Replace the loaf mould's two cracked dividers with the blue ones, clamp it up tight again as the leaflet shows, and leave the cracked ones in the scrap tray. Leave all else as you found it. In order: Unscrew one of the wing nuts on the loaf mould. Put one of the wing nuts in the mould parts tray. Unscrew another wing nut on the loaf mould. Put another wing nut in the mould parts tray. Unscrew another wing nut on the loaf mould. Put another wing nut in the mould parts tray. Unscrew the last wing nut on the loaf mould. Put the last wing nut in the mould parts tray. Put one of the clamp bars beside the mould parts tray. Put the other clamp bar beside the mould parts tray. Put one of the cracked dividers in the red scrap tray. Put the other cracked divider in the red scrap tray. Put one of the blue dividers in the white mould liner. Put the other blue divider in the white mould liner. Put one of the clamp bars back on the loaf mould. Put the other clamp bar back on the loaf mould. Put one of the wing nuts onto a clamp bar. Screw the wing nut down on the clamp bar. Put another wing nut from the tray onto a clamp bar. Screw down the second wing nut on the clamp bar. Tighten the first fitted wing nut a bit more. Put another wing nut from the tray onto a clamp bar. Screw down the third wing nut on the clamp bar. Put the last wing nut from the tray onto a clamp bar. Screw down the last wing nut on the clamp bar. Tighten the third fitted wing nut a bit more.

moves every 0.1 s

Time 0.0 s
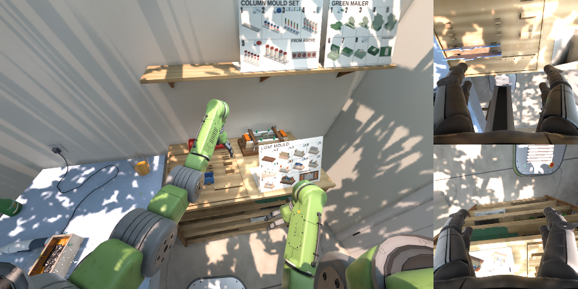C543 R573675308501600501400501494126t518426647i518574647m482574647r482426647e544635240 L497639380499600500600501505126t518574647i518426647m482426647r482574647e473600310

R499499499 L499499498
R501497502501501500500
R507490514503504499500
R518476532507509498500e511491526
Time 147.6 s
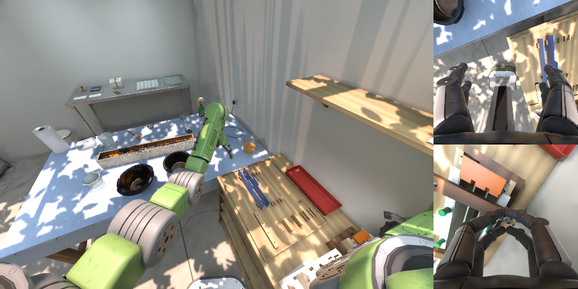C543 R674675292500600499561501579000t519491645i518506645m482507645r482493645e602621265 L496642380499600499600501505126t518574647i518426647m482426647r482574647e472603310

Rt500512495i500484492m500484492r500517492
R498499499i500486493
Rt500501502i500501503m500499502r500500502
Ri500500503
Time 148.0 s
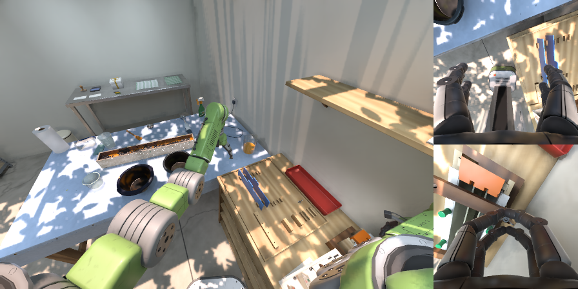C543 R674675292500600499562501579000t519492646i518505646m482507646r482494646e602621265 L496642380499600499600501505126t518574647i518426647m482426647r482574647e472603310

Rt500502502r500502502
Rt500502499i500497499m500497499r500503499
R499498499t500507497i500491496m500491496r500510496
R499495499t500511495i500485493m500485493r500515493
R499494498i500485493m500484493r500515493
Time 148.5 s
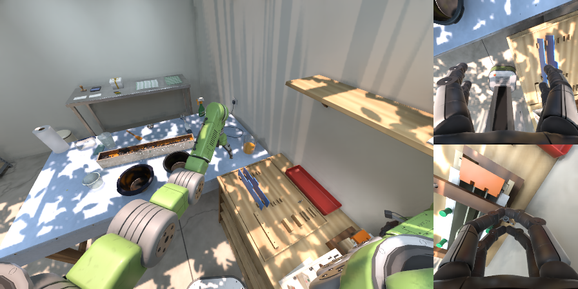C543 R674674292500600499562501579000t519494647i518505647m482506647r482495647e602621265 L496642380499600499600501505126t518574647i518426647m482426647r482574647e472603310

Rm500485493
hold
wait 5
R498500499
R498501499
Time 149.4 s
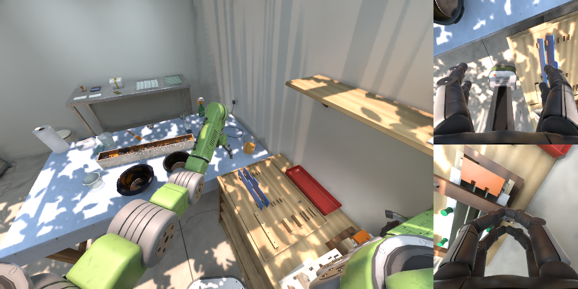C543 R674673292500600499562501579000t519494647i518505647m482506647r482495647e602621265 L496642380499600499600501505126t518574647i518426647m482426647r482574647e472603310

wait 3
Rt500509496i500487494m500487494r500512494
Rt500500498i500498497m500497497r500502497
Rt500488500i500512500m500512500r500488500
Rt500482500i500519500m500518500r500481500
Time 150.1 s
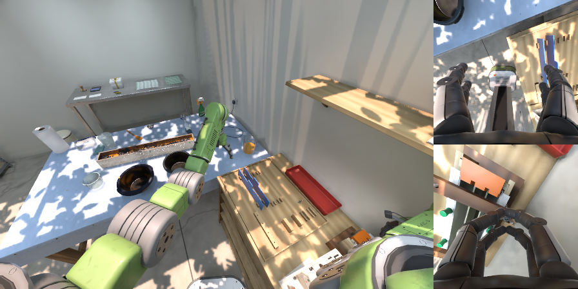C543 R674674292500600499562501579000t519491646i518506646m482507646r482493646e602621265 L496642380499600499600501505126t518574647i518426647m482426647r482574647e472603310

Ri500518501m500517501
hold
Ri500505500
hold
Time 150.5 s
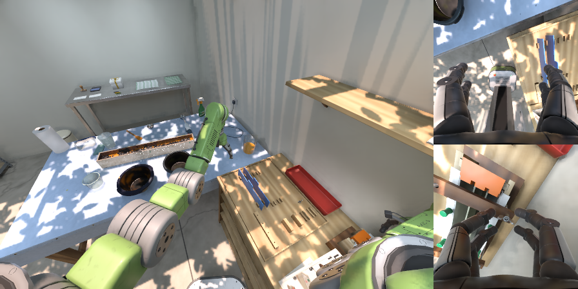C543 R674674292500600499562501579032t519475647i518524647m482524647r482476646e602621265 L496642380499600499600501505126t518574647i518426647m482426647r482574647e472603310

R499499499500492500500
R499499499500474500500
R498499499500458500500
R498500498501451500500
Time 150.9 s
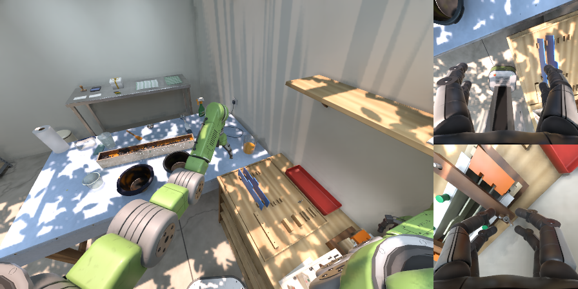C543 R674674292500600499533501594033t519475647i518524647m482524647r482475646e602620265 L496642380499600499600501505126t518574647i518426647m482426647r482574647e472603310

R499500498501450500500
R499500498500450500500
R498500499500458500500
R498499499500476499500
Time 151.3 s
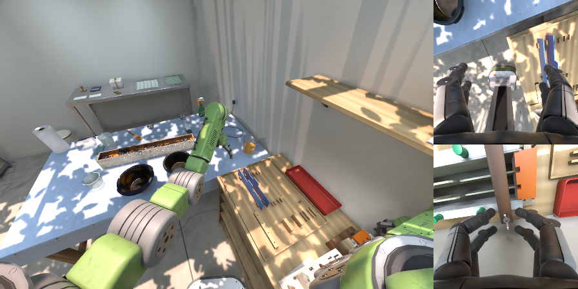C543 R674675291500600499472501596033t519475647i518524647m482524647r482475646e602619265 L496642380499600499600501505126t518574647i518426647m482426647r482574647e472603310

hold
hold
R499499499
Rt500505500i500496500m500495500r500504500
Rt500511500i500490500m500490500r500510500
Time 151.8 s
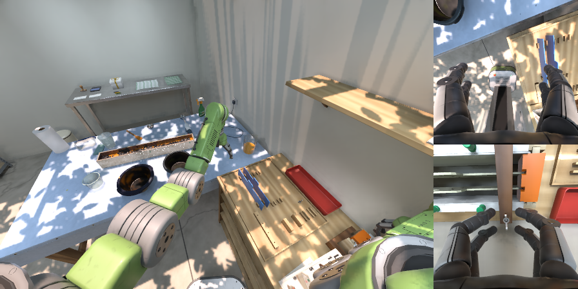C543 R674675292501600499459501591032t519476647i518524647m482523647r482476646e602619265 L496642380499600499600501505126t518574647i518426647m482426647r482574647e472603310

Rt500513500i500488500m500488500r500512500
Rt500506500i500490500m500494500r500511500
Rt500504500i500495500m500494500r500505500
Rt500503499i500497499m500496499r500503499
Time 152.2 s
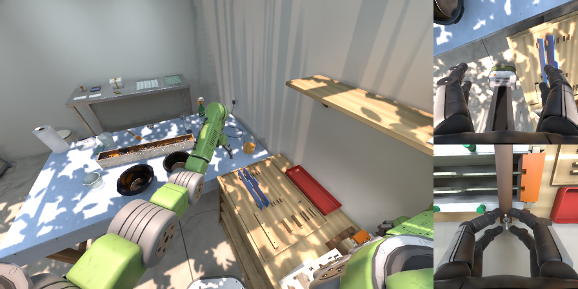C543 R674675292501600499460501591009t519487647i518512647m482514647r482488647e602619265 L496642380499600499600501505126t518574647i518426647m482426647r482574647e472603310

R499499499500492500500t500507498i500493497m500491497r500507497
R499499499500471500500t500501500i500499500m500499500r500501500
R499498499500453500500
R498498498500444500500
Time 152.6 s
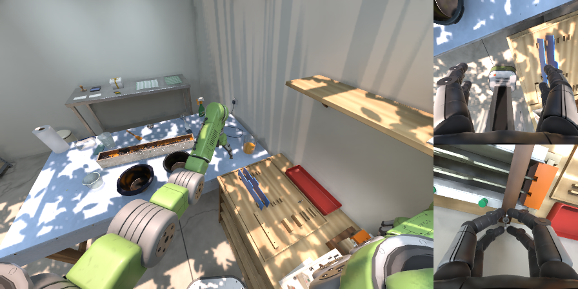C543 R674675292501600500429501571005t519490646i518511646m482510646r482489646e602618265 L496642380499600499600501505126t518574647i518426647m482426647r482574647e472603310

R498499499500442500500
R498499499500442500500i500499500r500501500
R498499499500442500500r500502500
R498499499500442500500r500503500
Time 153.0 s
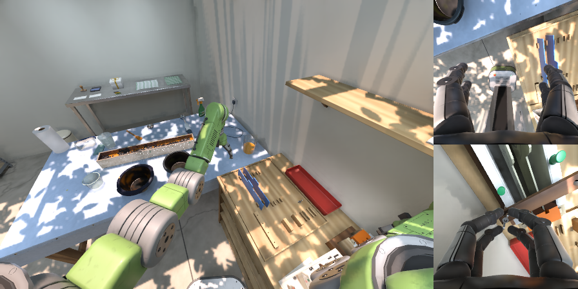C543 R674674292501600500400501495007t519489647i518512647m482511647r482486648e601616265 L496642380499600499600501505126t518574647i518426647m482426647r482574647e472603311

R498499499500443500500i500498500r500504499
R498499499500443500500r500505499
R498499499500452500500r500506498
R498499499500473500500i500498499r500506498
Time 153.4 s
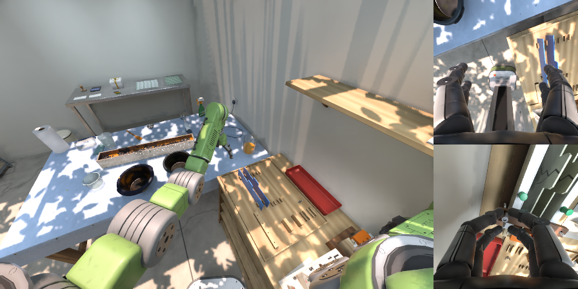C543 R674675292500600501432500426006t519489647i518511647m482511647r482487648e601614265 L496642380499600499600501505126t518574647i518426647m482426647r482574647e472603310

Rr500506497
Rr500506497
hold
Rt500496500i500503499m500504500r500502498
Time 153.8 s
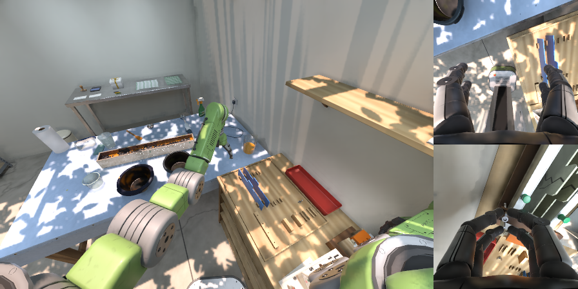C543 R674675292500600500438500421005t519489647i518510647m482511647r482489647e601614264 L496642380499600499600501505126t518574647i518426647m482426647r482574647e472603310

Rt500491500i500510500m500509500r500495499
Rt500487500i500515500m500513500r500488499
Rr500486499
Ri500507500r500490501
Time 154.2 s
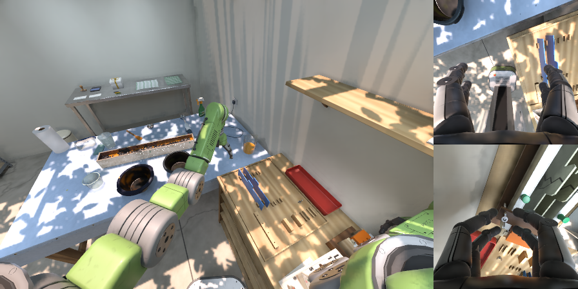C543 R674674292500600500438500422029t519478647i518522646m482521647r482480645e601614265 L496642380499600499600501505126t518574647i518426647m482426647r482574647e472603310

hold
R499499499500505500500r500499501
R499499499500521500500
R499498499500537500500
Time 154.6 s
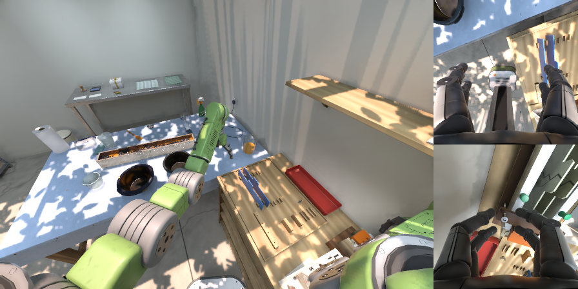C543 R674675292500600500429500430033t519476647i518525646m482524647r482475646e601614265 L496642380499600499600501505126t518574647i518426647m482426647r482574647e472603310

R499498499500549500500
R499499499500555500500
R499499499500557499500
R499499499500557499500
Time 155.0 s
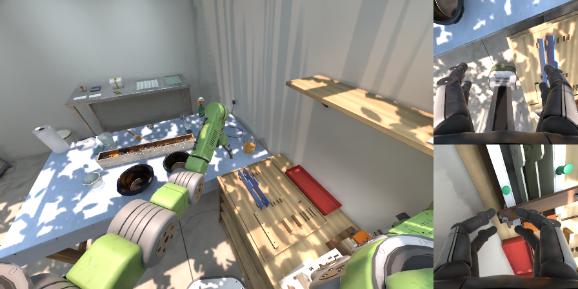C543 R674675292500600500401500488033t519476647i518525646m482524647r482475646e602617265 L496642380499600499600501505126t518574647i518426647m482426647r482574647e472603310

R498498499500558500500
R499498499500558500500
R499499499500557500500
R499500498500558500500
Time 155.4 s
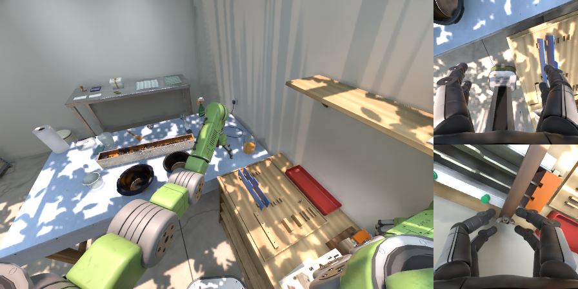C543 R674674292501600499431501573033t519476647i518525646m482524647r482475646e602619265 L496642380499600499600501505126t518574647i518426647m482426647r482574647e472603310

R498499498501558500500
R499498499501558500500
R499499499500557500500
R499499499500556500500
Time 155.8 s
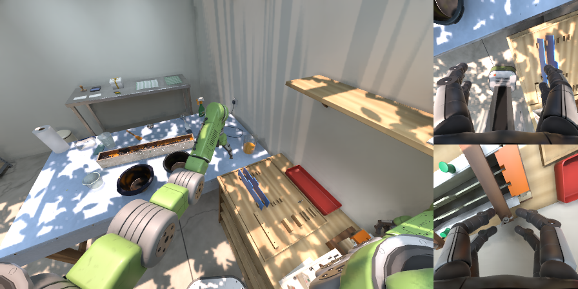C543 R674675292500600499508501600033t519476647i518525646m482524647r482475646e602621265 L496642380499600499600501505126t518574647i518426647m482426647r482574647e472603310

R499499499500551500500
R499499498500541500500
R498498498500523500500
R498498499500508500500
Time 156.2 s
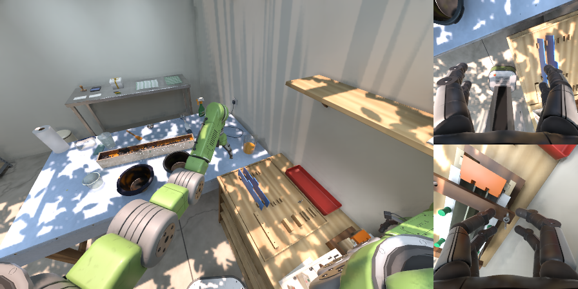C543 R674675292500600499561501579033t519476647i518525646m482524647r482475646e602622265 L496642380499600499600501505126t518574647i518426647m482426647r482574647e472603310

hold
R499499499
Rt500504500i500497500m500496500r500503500
Rt500510500i500491500m500490500r500509500
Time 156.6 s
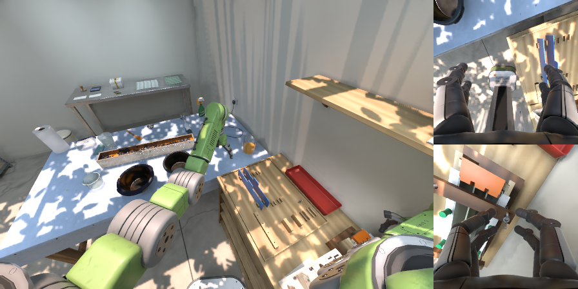C543 R674675292499600499562501579030t519478647i518523646m482523647r482477646e602622265 L496642380499600499600501505126t518574647i518426647m482426647r482574647e472603310

Rt500512500i500489500m500488500r500511500
Rt500506500i500489500m500494500r500511500
Rt500505500i500495500m500494500r500505500
Rt500501500i500499500m500498500r500501500
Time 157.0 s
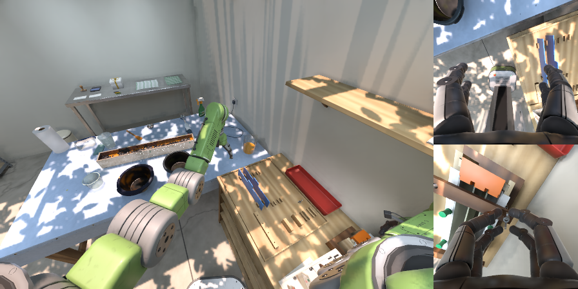C543 R674675292499600499562501579009t519488647i518513647m482513647r482487646e602622265 L496642380499600499600501505126t518574647i518426647m482426647r482574647e472603310

Rt500506498i500495498m500492497r500504498
Rt500501500i500499500m500499500r500501500
R499499499500495500500t500504498i500495498m500495498r500505498
R499499498500479500500t500505498i500491497m500492497r500508497
